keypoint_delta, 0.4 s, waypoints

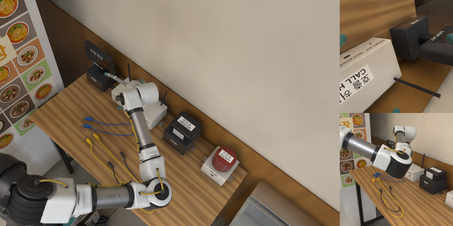R -98 1183 820, -38 72 58, 11 -58 81, 175, tips 0 -96 200, 83 48 200, -83 48 200. Base. Camera 1335, 9 86 51, 99 -10 0

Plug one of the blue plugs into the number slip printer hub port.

R452508478460448390377518431t500500500i500500500m500500500
